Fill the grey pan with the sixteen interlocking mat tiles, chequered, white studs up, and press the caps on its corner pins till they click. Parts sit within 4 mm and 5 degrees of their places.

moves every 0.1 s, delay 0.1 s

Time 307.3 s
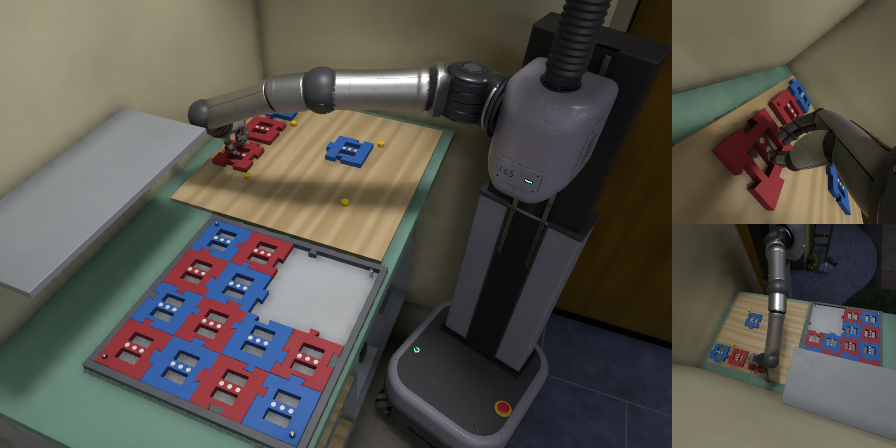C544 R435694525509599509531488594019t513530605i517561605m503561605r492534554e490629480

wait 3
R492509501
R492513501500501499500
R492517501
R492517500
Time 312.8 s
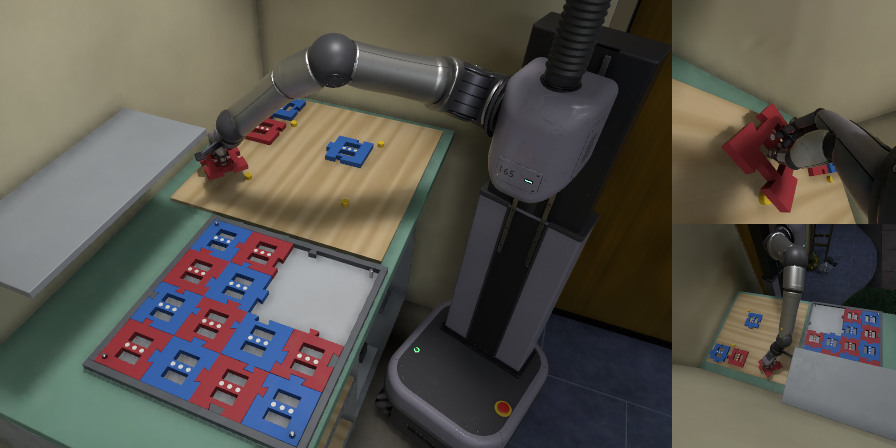C544 R430689503498599513443488582011t514532605i519556607m503556607r492534554e496602457

R498502467499476500500
R499502465499476500500
R500502465499476500500
R501502465500476499500
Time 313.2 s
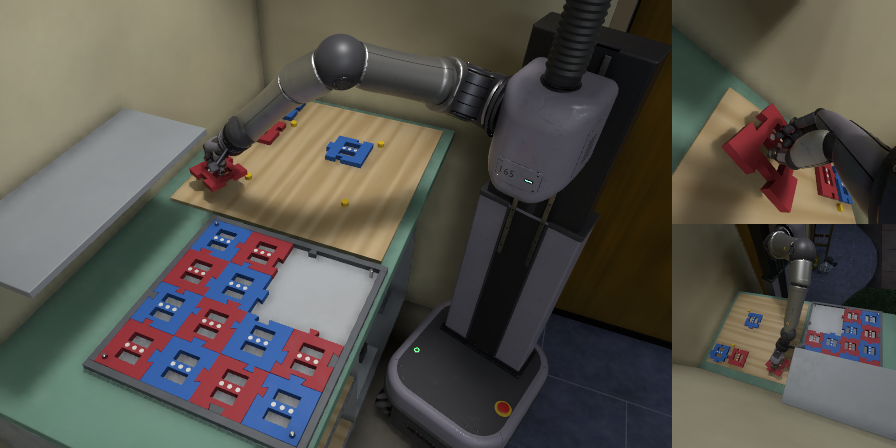C544 R430689492494599511424488564011t514532605i519556607m503556607r492534554e499600451

R502503464500476499500
R502503464499476500500
R503503463499476500500
R504502462499477500500e520498468
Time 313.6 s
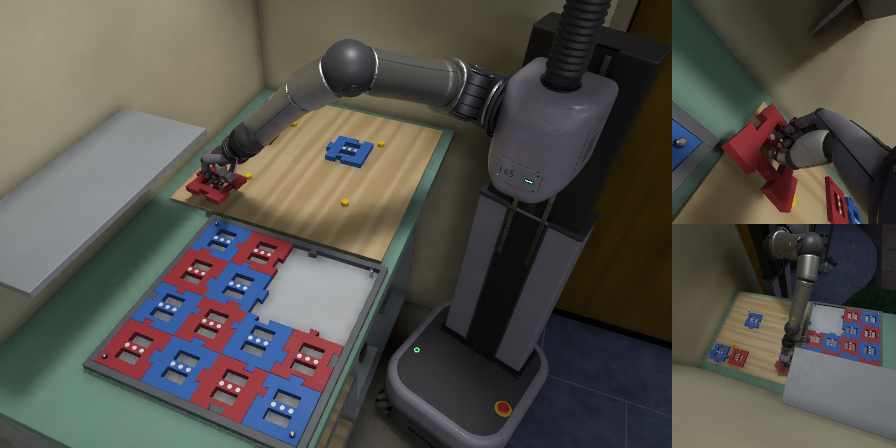C544 R431689480491599509409488541011t514532605i519556607m503556607r492534554e502600443

R505502461500476499500
R507502461499476499500
R510502461499476499500
R512502461499476500500
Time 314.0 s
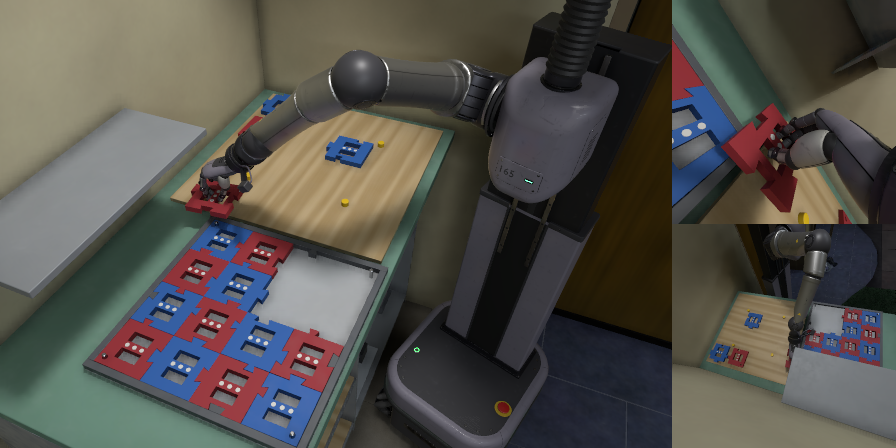C544 R433689468490599506402489515011t514532605i519556607m503556607r492534554e506601436

R514502461499476500500
R514502461500476500500e524498475
R514502461500476499500e523496478
R515502461500476499500
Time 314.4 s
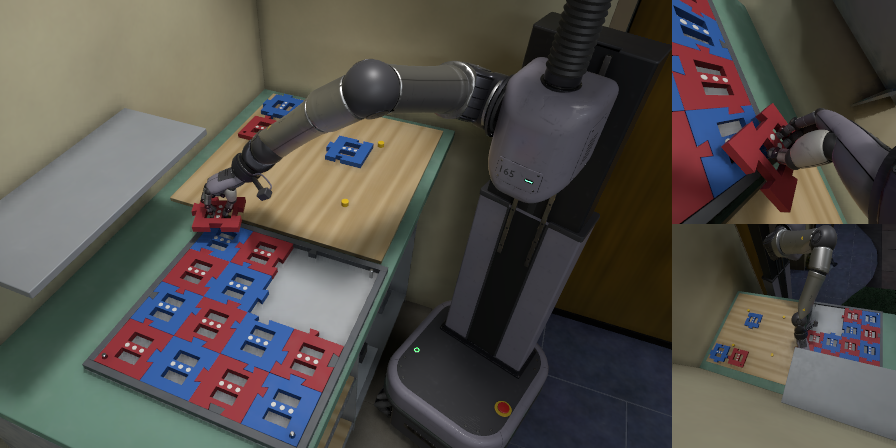C544 R438689457488599503401488492011t514532605i519556607m503556607r492534554e510602432

R516502460499476499500
R517502460499476499500
R517502460499476499500
R518502461499477500500
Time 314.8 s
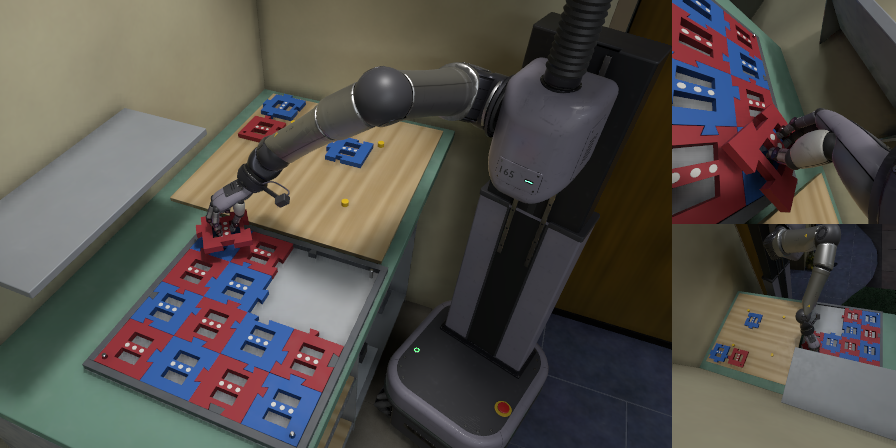C544 R444689442489599499408489462011t514532605i519556607m503556607r492534554e515602426

R520503463499476499500
R522503464499476499500e522495485
R524504466500476499500e522495485
R525505467500476499500e522496485
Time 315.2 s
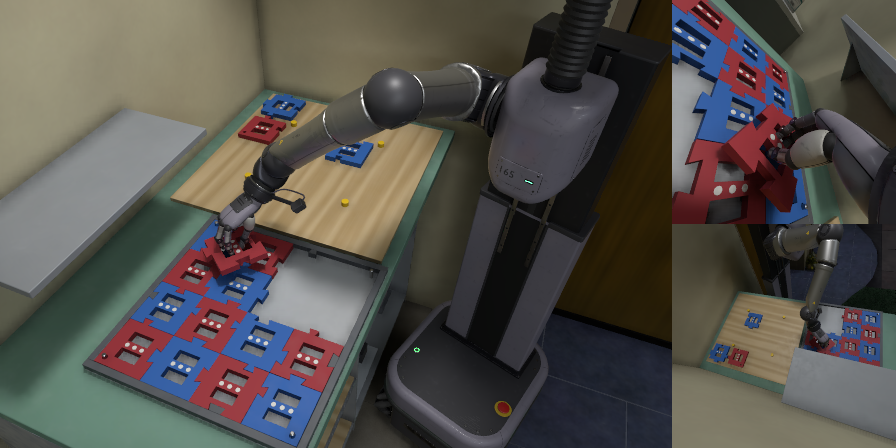C544 R451690430490599496421489440011t514532605i519556607m503556607r492534554e519602423

R526504467500476499500
R526504468499476499500e517489493
R526505469499476499500e514485497
R527507471499477499500e513487498
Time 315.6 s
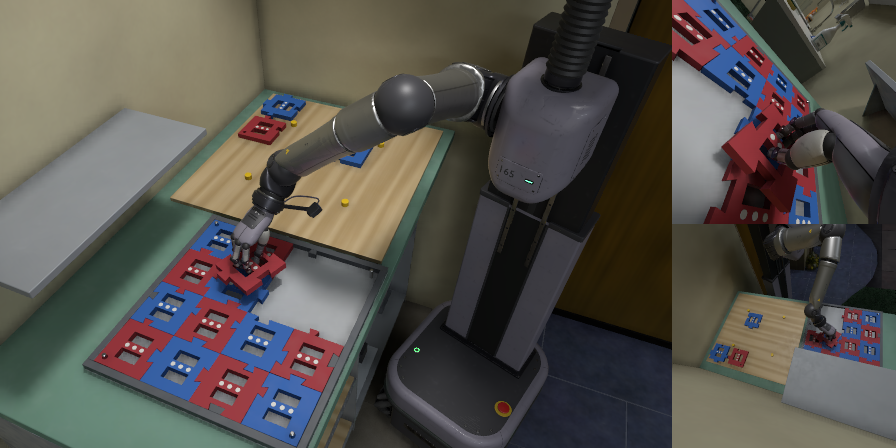C544 R459690421492599494437490423011t514532605i519556607m503556607r492534554e521602421

R527509474500478499500e511488499
R525510476500479499500e510488500
R521509481500482500500e509489500
R516509486500486500500
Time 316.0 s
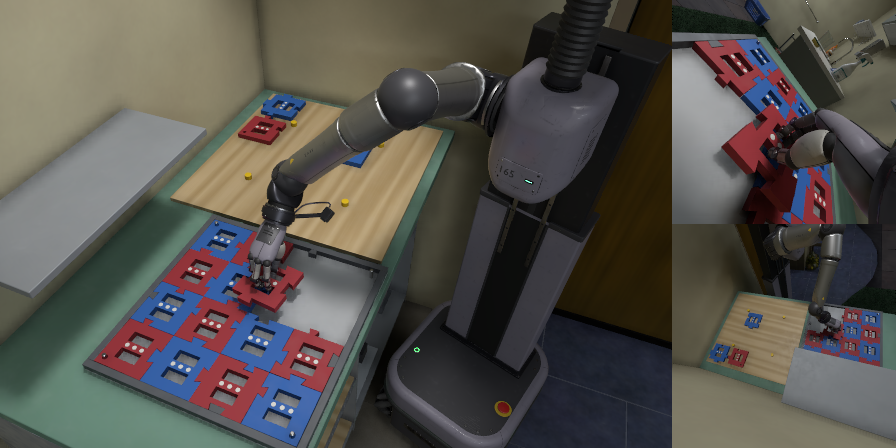C544 R469693411494599492461490408011t513532605i519556607m503556607r492534554e522599422

R509509492
R504509496500496499500
R500508499
R498507500
